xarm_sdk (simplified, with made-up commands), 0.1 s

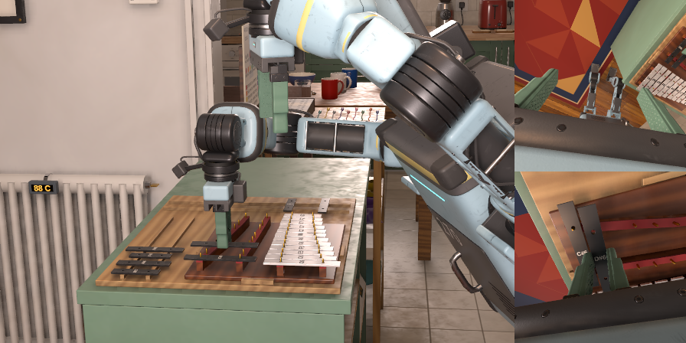R 516 -174 73, -1 -1 -100, -31 -95 1, 19. L 471 146 365, 0 0 -100, 0 -100 0, 110. Base. Camera 679 1368 600, -14 -96 -25, -99 16 -3
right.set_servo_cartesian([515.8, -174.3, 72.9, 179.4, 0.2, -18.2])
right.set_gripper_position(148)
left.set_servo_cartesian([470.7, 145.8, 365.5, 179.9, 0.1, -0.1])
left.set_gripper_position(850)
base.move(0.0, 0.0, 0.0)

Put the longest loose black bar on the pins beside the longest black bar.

right.set_servo_cartesian([515.5, -174.6, 72.2, 179.4, 0.2, -18.2])
right.set_gripper_position(0)
left.set_servo_cartesian([470.6, 145.9, 365.5, 179.9, 0.1, -0.1])
base.move(-0.1, -0.2, 0.0)
